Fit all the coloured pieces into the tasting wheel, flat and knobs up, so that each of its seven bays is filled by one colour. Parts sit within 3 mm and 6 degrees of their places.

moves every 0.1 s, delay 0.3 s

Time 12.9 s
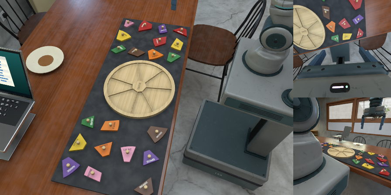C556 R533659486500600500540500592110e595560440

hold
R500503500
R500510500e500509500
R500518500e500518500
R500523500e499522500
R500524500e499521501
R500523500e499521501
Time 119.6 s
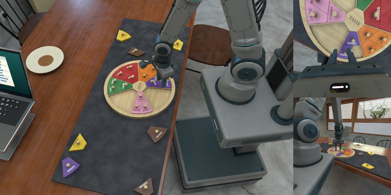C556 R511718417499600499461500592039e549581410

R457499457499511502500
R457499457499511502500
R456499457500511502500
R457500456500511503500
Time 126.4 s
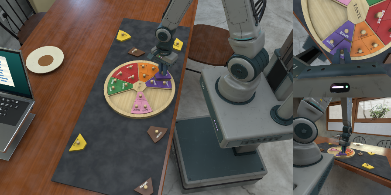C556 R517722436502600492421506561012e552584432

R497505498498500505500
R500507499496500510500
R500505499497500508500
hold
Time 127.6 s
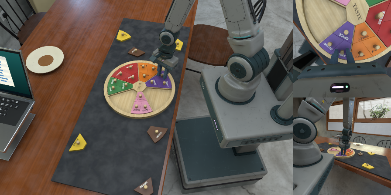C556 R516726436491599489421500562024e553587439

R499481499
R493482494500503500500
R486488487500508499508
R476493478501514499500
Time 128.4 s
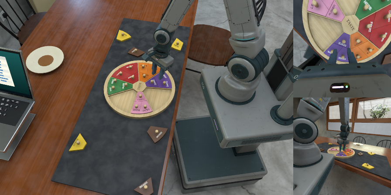C556 R506718426491599492434500576039e552582426

R456498458501525499500
R456499458500525498500
R456500458500525498500
R456500458500525498500
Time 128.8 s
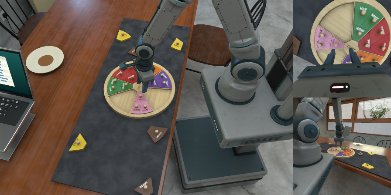C556 R488717409491600497467500594046e541585408

R457500458500525498500
R457501458500526498500
R457501458500526499500
R456502458500525499500
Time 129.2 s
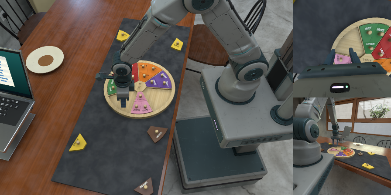C556 R468717390494600500504500600046e530593392

R456502458499525499500
R456503458498525499500
R458503459498524499500
R462505464499522499500
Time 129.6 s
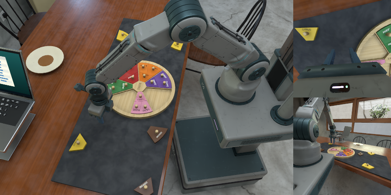C556 R449717372497600502542500591046e521606377

R467508469499519499500
R476511478499514500500
R485513486499508500500
R493508493499504500500
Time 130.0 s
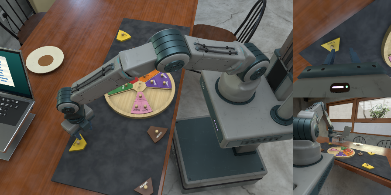C556 R433719355500600501569499572046e511625368

hold
hold
hold
R500507502
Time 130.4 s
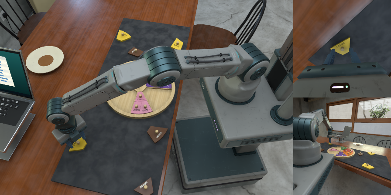C556 R429723351501600500575499566046e508632367

R500513503
R500512502
R500507501500500500460
R500503500500500501460
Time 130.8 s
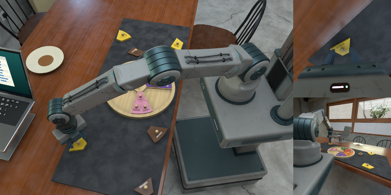C556 R429726352500600500575500566046e508633367

R500501500500500501466
R500500500500500500500
R500498500
R500489500
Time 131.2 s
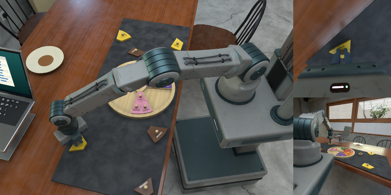C556 R429727352500600500575500566011e508634367

R501480501500499500500
R506478505500494500500
R511480510500487500500
R519484516500478500500
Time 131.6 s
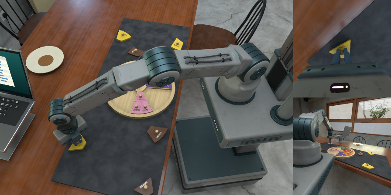C556 R429723352500600500575500567011e509631367

R527488522500470500500
R533492527500463500500
R535495529501460500500
R536497530501459499500
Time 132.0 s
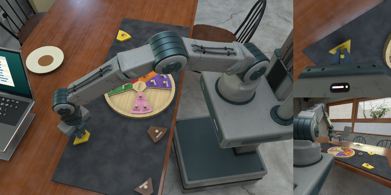C556 R439716360499600500544501590011e514618372

R537498530500458499500
R537498531500458500500
R537498530500458500500
R537499529500458500500
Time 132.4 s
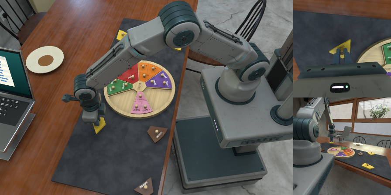C556 R455715374500600500482500598011e521603384

R536500530500458499500
R536500531501458499500
R537500530500458500500
R537500530500458500500
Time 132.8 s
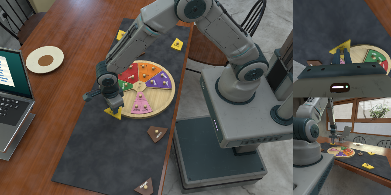C556 R469715385500600500433500574011e529594397

R536501531500458500500
R536502530500458500500
R536502529500459500500
R533503526500464500500
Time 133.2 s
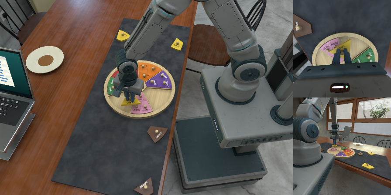C556 R487715401500600500401500511011e537588409

R527504522500469500500
R519505516500477500500
R512506511500486500500
R506504505500494500500
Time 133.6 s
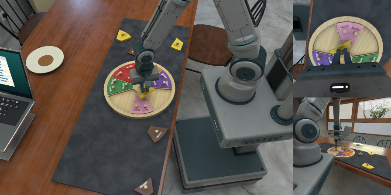C556 R499717410500600500406500465011e545584419

hold
hold
hold
R500508501500499500500
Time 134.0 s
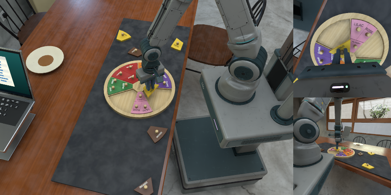C556 R502718413500600500412500453011e546584421

R501515501
R500516501
R500513501
R499509502
R497505502
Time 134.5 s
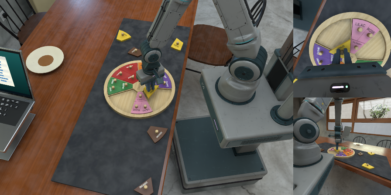C556 R502723413500600500412500452011e541587422

R497502502
R498502502
hold
R499501501501500500514
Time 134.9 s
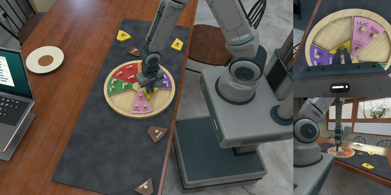C556 R501726414500600500412500452011e539589422

R499501501501500500513
hold
hold
hold
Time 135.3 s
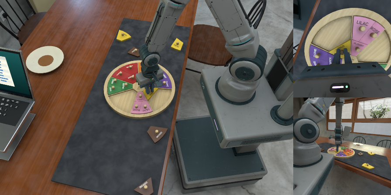C556 R501726414501600500412501453011e538589422

hold
R500497500
R500489500
R500481501499501500500
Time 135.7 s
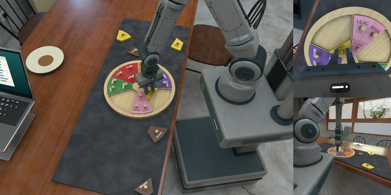C556 R501726414500600500412501453024e538589422

R503482506500506500500
R506488513500512500507
R510492521500521500500
R514494530500529500507
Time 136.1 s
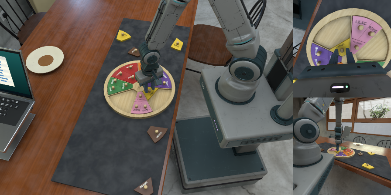C556 R501721415500600500411500454024e544586422

R517496536500534500500
R519498538500538500508
R519498540500539500500
R520498540500539499500
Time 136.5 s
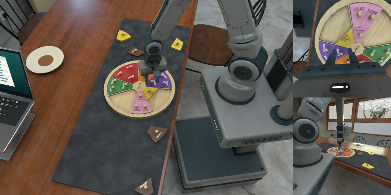C556 R507717427500600500400500495038e550583424

R520499540500539499500
R519499540500540500500
R519499540501540500500
R520500540501539499500
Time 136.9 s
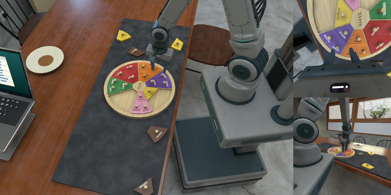C556 R515717442500600500411500546046e555582428

R520501539500539499500e500503508
R519501540500539500500
R519501539500539500500
R520502540500539500500
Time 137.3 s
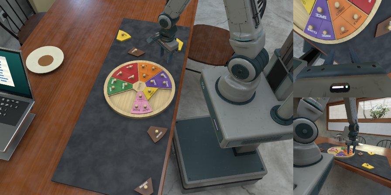C556 R523717460500600500453500588046e556583432

R520502540501539500500
R519503539501538499500
R517505534500534499500
R515508529500529500500
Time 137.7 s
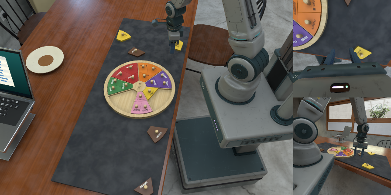C556 R531717477500600500511501599046e556585438

R511511521500521500500
R507512513500513500500
R503508506501506500500
hold
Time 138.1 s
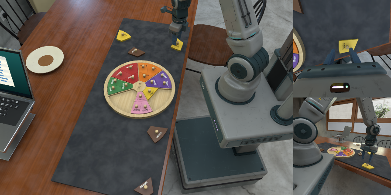C556 R538720491500600500557500582046e553590445

hold
hold
R499508499
R499515498
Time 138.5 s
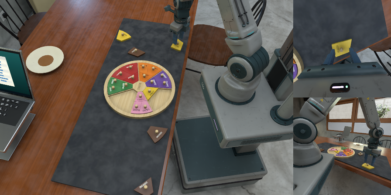C556 R539723494500600500563500577046e553591447

R500514498
R500508499500500500460
R500503499500500500460
R500501500500500500460
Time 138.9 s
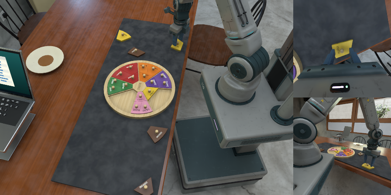C556 R539727493500600500563500578046e551594449

R500500500500500500487
R500498500
R500489500
R500480498500499500500
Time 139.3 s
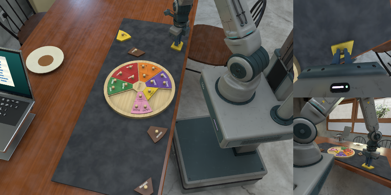C556 R539728493500600500563500577012e551594450

R498476491500494500500
R494478481500488500500
R490483468500480500500
R487487456499472500500
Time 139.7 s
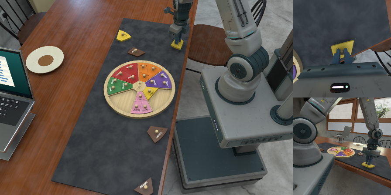C556 R539721491500600500560500580012e553590445

R485492447500466500500
R483496441500463500500
R483498439500462500500
R483498439499461500500
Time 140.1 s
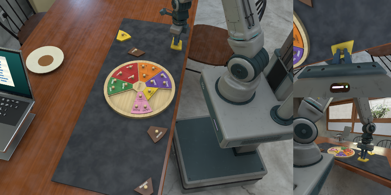C556 R535715477500600500531500595012e558583433

R483499439499461500500
R483501439500462500500
R483502439500462500500
R483502440499462500500
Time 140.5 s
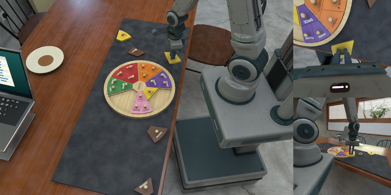C556 R527715447500600500466500594012e560579422

R485504446499466500500
R488505454499472500500
R491506467499480500500
R494507480499487500500
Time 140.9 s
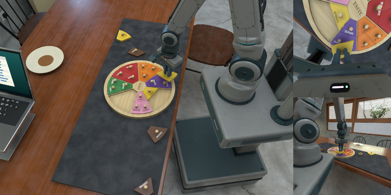C556 R520716422500600501421500562012e557578414

R497505491500494500500
R499501497
hold
hold
